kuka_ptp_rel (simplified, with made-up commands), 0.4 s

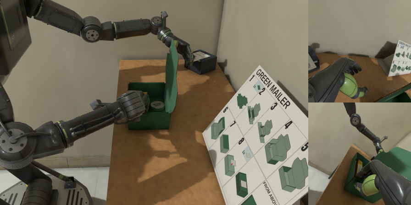R joints 34 41 -41 91 101 -60 -64, 462 -112 867, 6 37 -93, 13 92 37, 5, tips 16 35 123, 21 54 126, 4 57 125, -13 60 121, -28 50 109. L joints 55 15 -7 39 71 -67 2, 680 167 937, -10 -84 -53, -99 5 10, 52, tips 15 -14 125, 21 -80 126, 4 -81 125, -12 -81 121, -27 -83 109. Torso joints 442. Base. Camera 440 -937 1422, 10 85 -52, 99 -10 2

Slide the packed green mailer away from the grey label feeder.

R: PTP_REL {A1 -0.01, A2 0.03, A3 0.00, A4 0.06, A5 -0.01, A6 0.02, A7 0.03}
R: GRIP(23.1)
R: SET_thumb({thumb_x -3.3, thumb_y -28.8, thumb_z 4.6})
R: SET_index({index_x 1.2, index_y 25.7, index_z 3.6})
R: SET_middle({middle_x -0.2, middle_y 16.3, middle_z 1.8})
R: SET_ring({ring_x -0.1, ring_y 14.1, ring_z 1.7})
R: SET_little({little_x -0.8, little_y 17.4, little_z -0.2})
L: PTP_REL {A1 -0.05, A2 0.02, A3 0.01, A4 0.12, A5 0.00, A6 -0.02, A7 0.05}
L: GRIP(51.9)
